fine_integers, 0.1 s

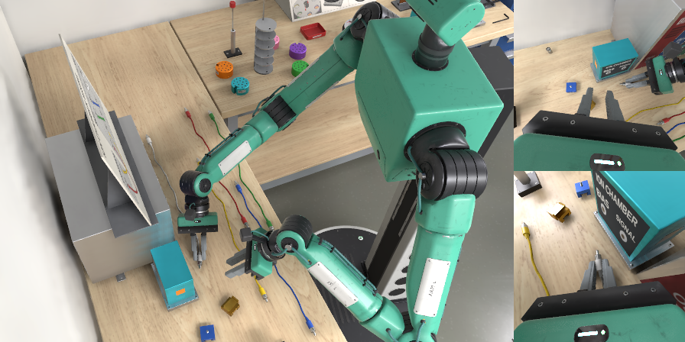R 605 101 16, 6 67 -74, 100 -8 0, 13. L 531 233 172, 68 -9 -73, -21 -97 -8, 25. Base. Camera 611 824 1327, -13 -60 -79, -99 17 4
60523,10149,1560,-18712,-17212,-7302,1275,53092,23263,17224,29002,-3603,11490,2503,0,0,0

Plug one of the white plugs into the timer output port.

60508,10136,1357,-18752,-17233,-7238,0,53149,23290,17196,29010,-3608,11485,2503,2,1,0
